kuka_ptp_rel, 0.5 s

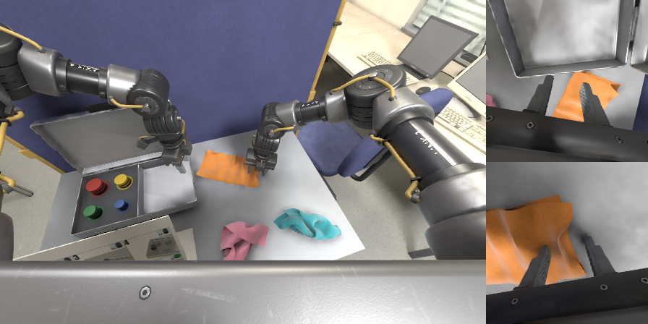R joints 85 6 -121 85 -53 -2 0, 509 -58 17, 1 10 -99, -18 -98 -10, 50. L joints 100 27 -119 112 -64 -1 80, 473 205 131, 0 1 -100, 100 -5 0, 40. Torso joints 787. Base. Head 0 56. Camera 121 0 670, 56 0 -83, 0 -100 0

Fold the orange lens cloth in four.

R: PTP_REL {A1 -0.73, A2 -3.07, A3 0.19, A4 -3.57, A5 -0.78, A6 1.02, A7 0.12}
L: PTP_REL {A1 -0.04, A2 0.05, A3 -0.03, A4 -0.18, A5 0.05, A6 0.07, A7 -0.22}
